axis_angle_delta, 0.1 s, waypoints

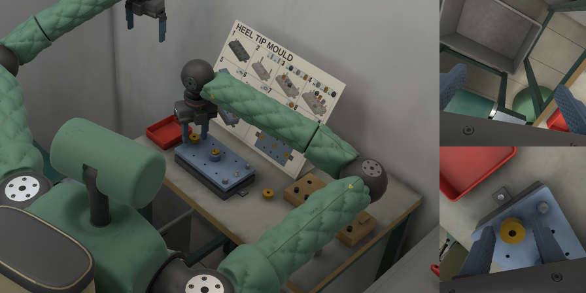R 591 128 71, -1 0 -100, 81 -59 -1, 45. L 797 453 189, 0 0 -100, 0 -100 0, 110. Camera -594 -631 1283, 65 37 -66, 54 -84 6

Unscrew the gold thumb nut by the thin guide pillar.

right position: 0.0 -0.1 0.0; rotation: 0.01 -0.01 -1.00 22.3
left position: 0.0 0.0 0.0; rotation: 0.60 -0.80 -0.01 0.1
